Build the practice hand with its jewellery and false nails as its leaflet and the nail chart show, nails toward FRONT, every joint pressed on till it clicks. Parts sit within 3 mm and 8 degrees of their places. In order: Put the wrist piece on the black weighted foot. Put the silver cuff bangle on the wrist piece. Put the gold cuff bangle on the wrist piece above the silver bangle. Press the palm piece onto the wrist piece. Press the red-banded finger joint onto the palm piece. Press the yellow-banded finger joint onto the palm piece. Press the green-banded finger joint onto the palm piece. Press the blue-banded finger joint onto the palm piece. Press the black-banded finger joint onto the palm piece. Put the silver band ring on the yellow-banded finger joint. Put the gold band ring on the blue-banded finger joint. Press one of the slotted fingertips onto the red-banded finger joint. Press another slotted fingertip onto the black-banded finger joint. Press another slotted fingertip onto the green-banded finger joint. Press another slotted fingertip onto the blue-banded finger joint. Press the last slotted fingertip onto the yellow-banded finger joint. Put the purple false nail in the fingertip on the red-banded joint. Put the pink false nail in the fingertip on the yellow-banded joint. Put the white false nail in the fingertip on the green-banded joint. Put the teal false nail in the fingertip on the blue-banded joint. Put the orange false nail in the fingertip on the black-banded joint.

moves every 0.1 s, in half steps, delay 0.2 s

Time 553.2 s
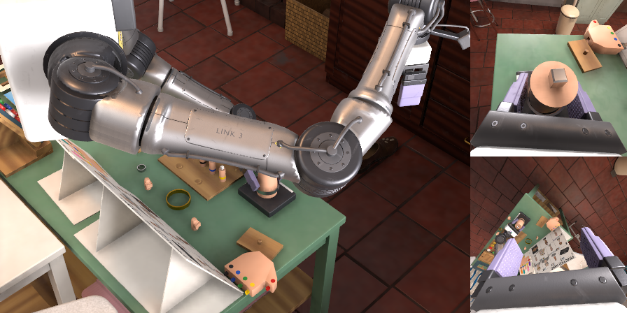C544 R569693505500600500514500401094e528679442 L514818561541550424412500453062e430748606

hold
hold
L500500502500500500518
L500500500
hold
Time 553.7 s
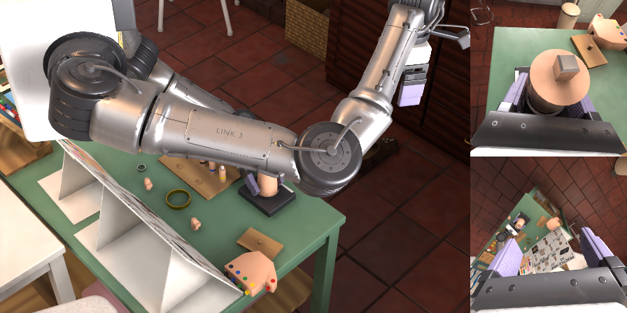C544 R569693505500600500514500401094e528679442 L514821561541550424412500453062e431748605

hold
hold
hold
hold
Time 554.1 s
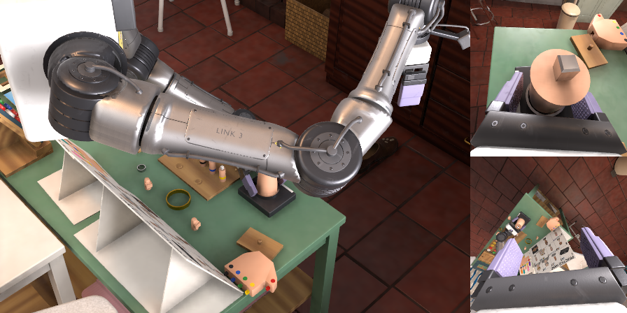C544 R569693505500600500514500401094e528679442 L514821561541550424412500453080e431748605

hold
L495482509
L488464519500500500508
L467458535502504500500
L446462546500506500500
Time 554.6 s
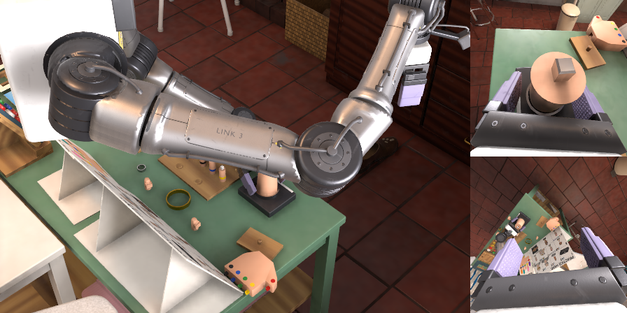C544 R569693505500600500514500401094e528679442 L513817562541550424412500453080e428747608

L425464554498510500500
L409466555498512500500e428462567
L394476543500514500500
L384488526500514500500
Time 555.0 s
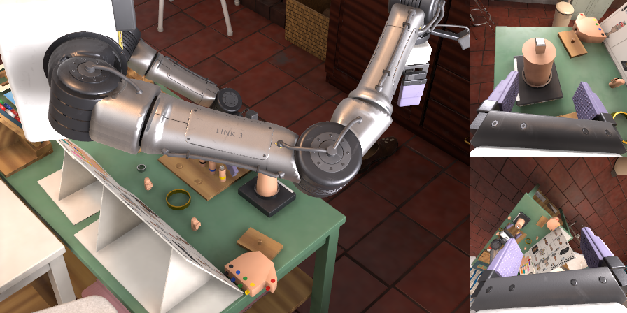C544 R569693505500600500514500401094e528680442 L499809573536550421409500458088e415741621

L379498498498516500500
L383504473498516500500
L394514448498516500500
L407524433498514500500
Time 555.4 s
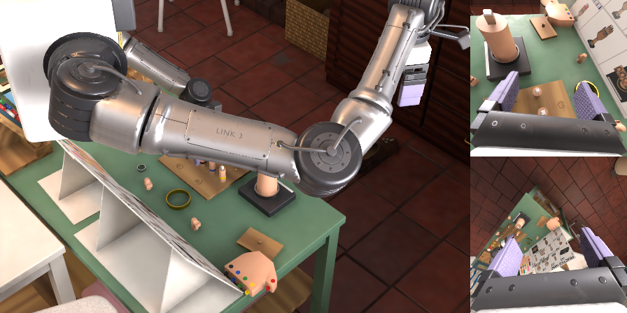C544 R569693505500600500514500401094e528680442 L474808573527550418405500468088e399734627

L422528425500512500500
L439528432500510500500
L466530457
L486530481
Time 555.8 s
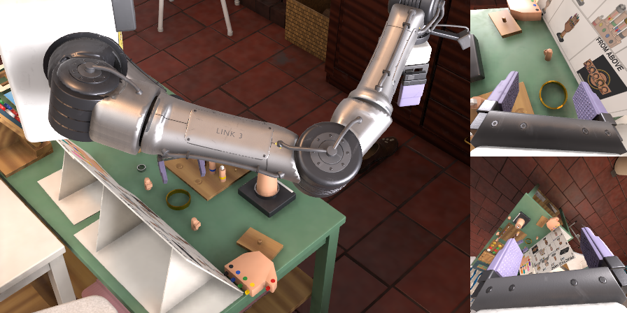C544 R569693505500600500514500401094e528680442 L457814559520550416403500477088e392735621

L498520496
hold
hold
hold
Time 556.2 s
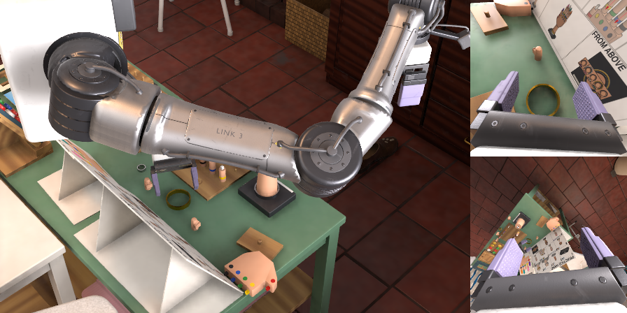C544 R569693505500600500514500401094e528680442 L456818556519550416403500477088e392738618

L500518504
L501536508
L501542506
L500536502
L498522500
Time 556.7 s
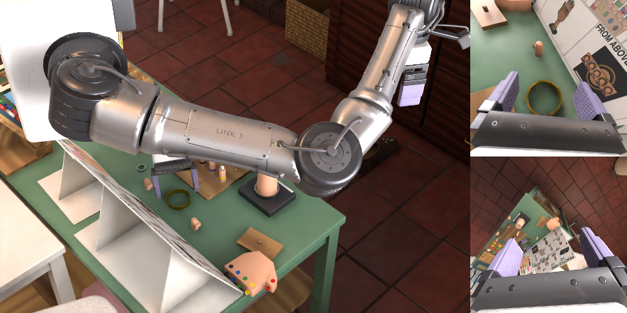C544 R569693505500600500514500401094e528680442 L456823557519550415403500477088e394740614

L500508500
hold
L500500500500500500460
L500500500500500500460
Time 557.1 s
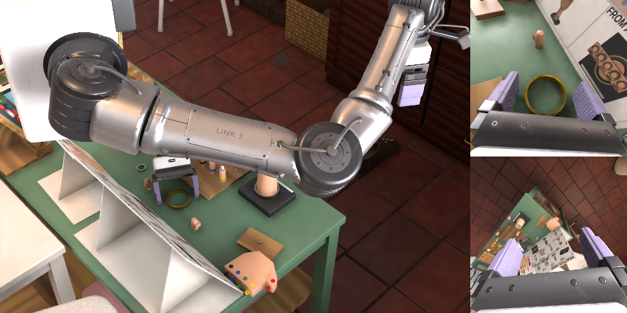C544 R569693505500600500514500401094e528680442 L456827557519550415403500478088e395741612

L500500500500500500460
L500500500500500500460
L500500500500500500460
L500500500500500500460
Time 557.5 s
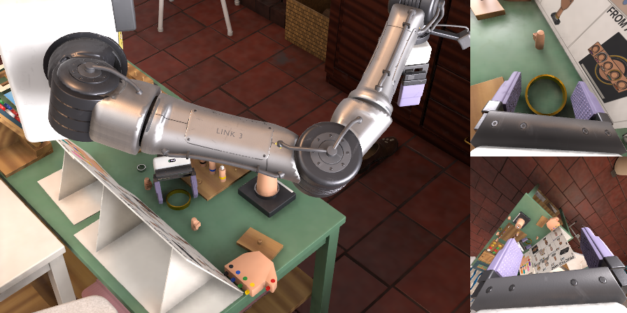C544 R569693505500600500514500401094e528680442 L456827557519550415403500478072e395741612

L500500500500500500490
L500500500500500500490
L500500500500500500490
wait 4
L502484500
L508468501
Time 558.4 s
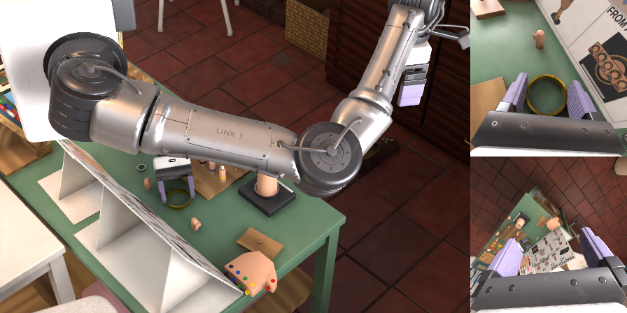C544 R569693505500600500514500401094e528680442 L456827557519550415403500478063e395741612

L530456503
L555450503
L579442502
L591438503
